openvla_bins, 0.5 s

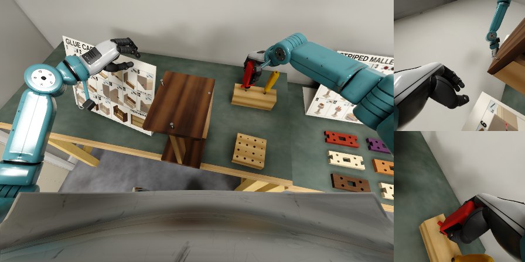R 222 -230 711, 0 47 88, -29 -85 45, 37, tips 15 17 124, 22 70 125, 4 70 125. L -196 -220 523, 42 -25 87, -62 62 48, 21, tips 15 -29 124, 21 -64 126, 4 -65 125. Base. Head 0 62. Camera 1480, 0 -47 -88

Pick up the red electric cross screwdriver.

128 128 128 128 128 128 60 128 128 128 128 128 128 128 128 128 128 128 128 128 128 128 56 128 128 128 128 128 128 128 128 128 128 128 128 128 128
